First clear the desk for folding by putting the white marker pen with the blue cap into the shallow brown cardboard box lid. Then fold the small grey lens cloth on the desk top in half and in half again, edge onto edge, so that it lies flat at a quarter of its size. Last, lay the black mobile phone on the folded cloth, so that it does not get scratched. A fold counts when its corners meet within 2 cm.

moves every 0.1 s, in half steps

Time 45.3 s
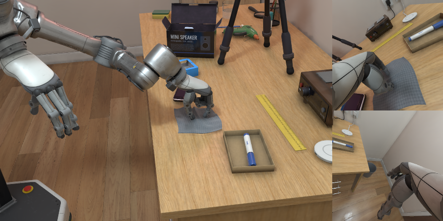C533 R433604405500600500577500436104t509490633i525612635m507613635r489613631e350537364 L517662487500600500403500476009t516467633i517430634m507453577r489456569e440631550

L497494500t499507501i499494501m500500502r500500502
L498482499
L498470496500502500500t499507502i499494502
L503464482500508500500m500500502
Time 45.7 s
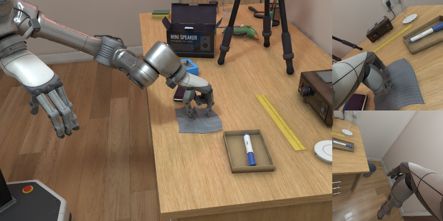C533 R433604405500600500577500436104t509490633i525612635m507613635r489613631e350537364 L517659486500600500403500476017t515473634i517425635m507453579r489456571e441630550

L508466469500512500500
L510474467498512499500
L508486473498510499500
L502492484500506500500
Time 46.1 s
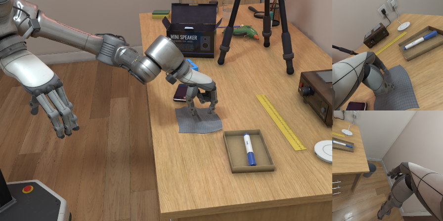C533 R433604405500600500577500436104t509490633i525612635m507613635r489613631e350537364 L519654480500600500401500484016t515472635i516426636m507454580r489456571e443627546

hold
hold
hold
L492506491500504500500t500497499i500504499
L488514483500506500500t501492498i501508498m500499499r500500499
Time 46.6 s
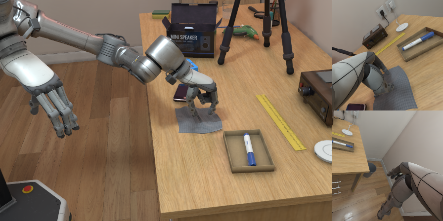C533 R433604405500600500577500436104t509490633i525612635m507613635r489613631e350537364 L519654479499600500401499486016t515472634i516427636m507454580r489456571e444627545

L486522482500506500500t500498499i500503499m500499500r501500500
L486526485498506499500t500495499i500505499m500500499r500500499
L492524491t500492498i501508498m500500497r500500497
L495520496t501488497i502511497
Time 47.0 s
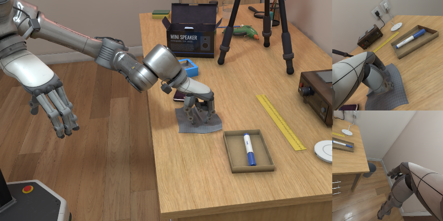C533 R433604405500600500577500436104t509490633i525612635m507613635r489613631e350537364 L517660475500600500400500490005t516465633i517434634m507453578r489456570e442630545

L497512500t500491498m500500497r500500497
Lt498509503i498491503m500500502r500500503
Lm500501503
Lm500500502
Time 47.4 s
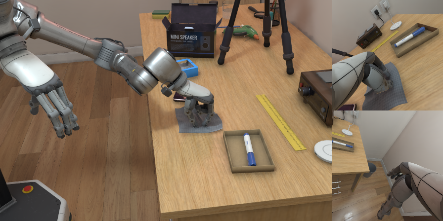C533 R433604405500600500577500436104t509490633i525612635m507613635r489613631e350537364 L517662475500600500400500490007t516466634i517432635m507453578r489457570e441631545

Lm500500502
Lt500501500i500499500
L497500500
hold
L496500499
L498502499t500498500i500501500
L498502499t501493498i501507498m500500499r500500499
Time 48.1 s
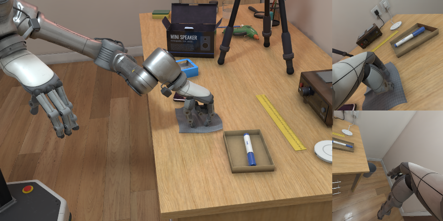C533 R433604405500600500577500436104t509490633i525612635m507613635r489613631e350537364 L517662475500600499401500490011t515469634i517430636m507453580r489456571e441631545

L497504500t501488497i501511497m500500497r500500497
Lt501487496i502513496m500500496
Lt500490497r500500497
Lt499496499i500503499m500500497r500500497
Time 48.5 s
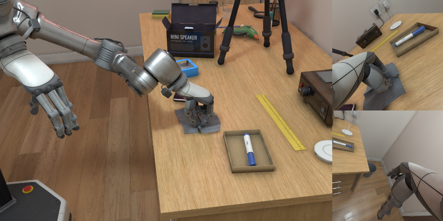C533 R433604405500600500577500436104t509490633i525612635m507613635r489613631e350537364 L517662475500600499400500490000t517457631i518441632m507453576r489456568e441631545

L498500499t499500500i500500501m500500497r500500497
Lt499502501i500498501m500500497r500499497
L497502500t499503501i500497501m500500497r500499497
Lt499503502i499496502m500500497
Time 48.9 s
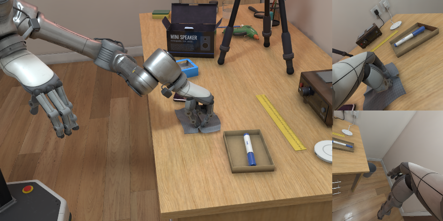C533 R433604405500600500577500436104t509490633i525612635m507613635r489613631e350537364 L517662475500600499400500490000t517458632i518441633m507453573r489456565e441631545

Lt499504502i499495502m500499499r500499500
L497504500t499505502m500500501r500500502
Lt499500500i499499500m500500502
L497504500t499501500
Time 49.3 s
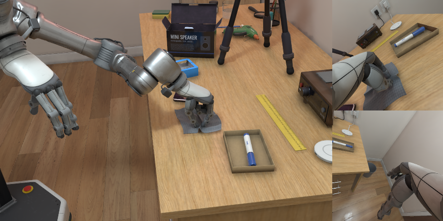C533 R433604405500600500577500436104t509490633i525612635m507613635r489613631e350537364 L517662475500600499400500490000t517459633i518439634m507453573r489455565e441631545

Lt500498500i500502500
Lt500493498i501507498m500500499r500500499
Lt500491497i501509497m500499497r500499497
Lt500492497i501508497m500500497
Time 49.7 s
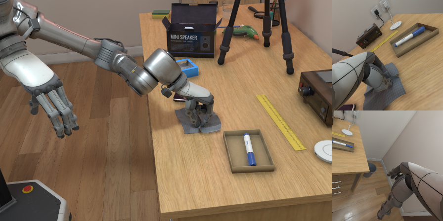C533 R433604405500600500577500436104t509490633i525612635m507613635r489613631e350537364 L517662475500600499400500490000t517457632i518442633m507452571r489455563e441631545

Lt500492497m500500497r500499497
Lt500492498m500499497r500499498
Lt500492498
Lt500492497
Lt500492497r500500499
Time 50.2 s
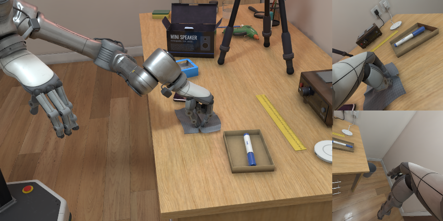C533 R433604405500600500577500436104t509490633i525612635m507613635r489613631e350537364 L517662475500600499400500490000t517457632i518441633m507451568r489454560e441631545

Lt500492497
Lt500492497
L497498500t500492497
Lt500492497
Lt500492497
Lt500491497
Lt500491497
Lt500493498i501506498m500500501r500500501
Lt499501500i500499500m499500503r500502505
